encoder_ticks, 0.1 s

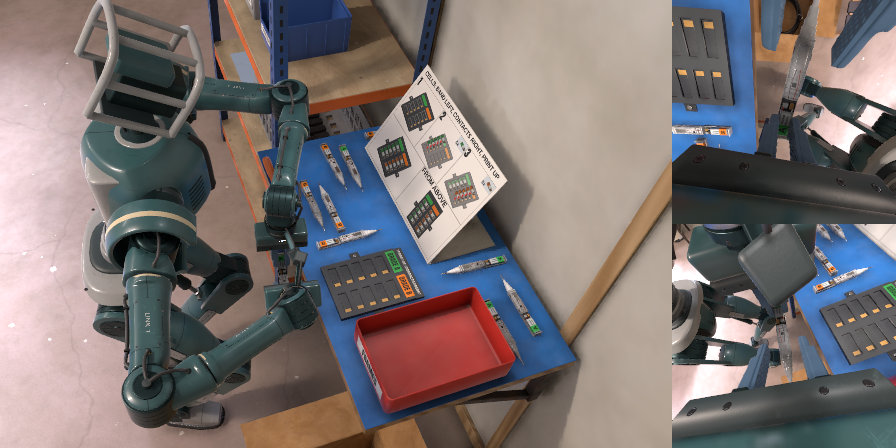R joints 73 92 -74 126 -49 68 -68, 312 -243 135, -3 71 -71, 100 5 0, 41. L joints 95 -12 -89 91 94 -90 15, 304 -151 102, 0 0 -100, -100 -5 0, 16. Torso joints 360. Base. Camera 245 -1040 1378, 12 61 -79, 99 -12 6
2880,3096,1204,3477,1489,2821,1273,41,3125,1915,1033,3079,3122,1027,2222,16,360,0,0,2048

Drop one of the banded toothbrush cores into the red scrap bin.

2880,3097,1204,3476,1491,2822,1270,41,3125,1914,1033,3077,3122,1027,2223,9,360,46,26,1987
